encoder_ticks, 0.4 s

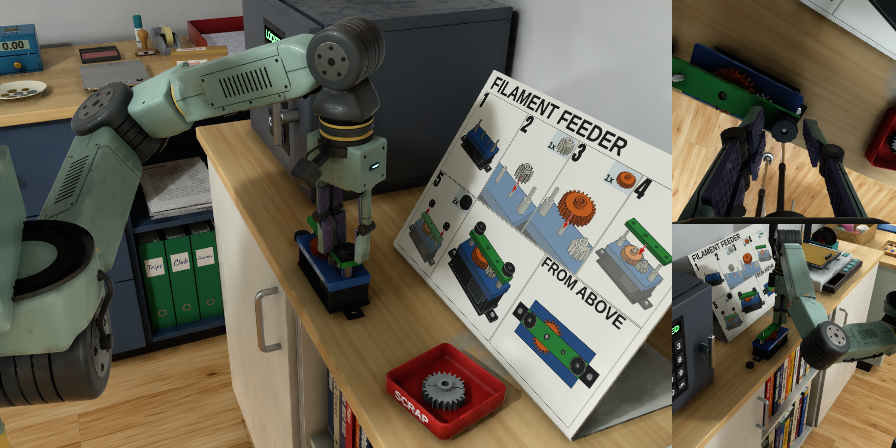R joints -78 102 60 117 66 110 104, 583 119 961, 1 1 -100, 50 -87 0, 38. Torso joints 562. Base. Camera 340 -564 1405, 27 82 -50, 95 -32 0
1157,3207,2735,3379,2795,3296,3231,38,562,0,0,2048

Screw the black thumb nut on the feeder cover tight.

1148,3230,2749,3377,2784,3277,3100,38,562,0,0,2048
